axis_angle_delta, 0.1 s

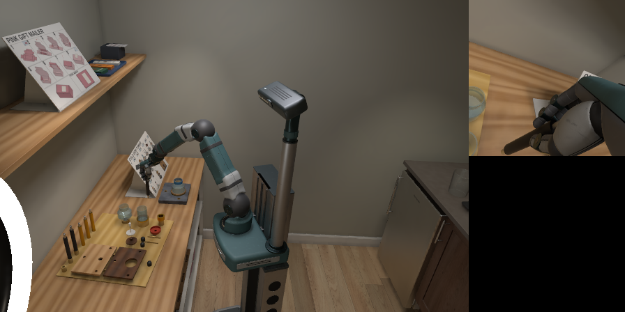R 401 -506 260, 1 0 -100, 53 -85 0, 9, tips 16 35 124, 24 56 125, 6 60 125. Base. Camera 454 1134 1252, -28 -84 -47, -96 29 4

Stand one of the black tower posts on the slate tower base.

position: -3.8 -4.2 -0.8; rotation: -0.03 0.05 -1.00 4.7; gripper: 0.0; thumb: 0.2 1.7 -0.6; index: -0.2 -0.7 -0.2; middle: 0.0 -0.8 -0.3
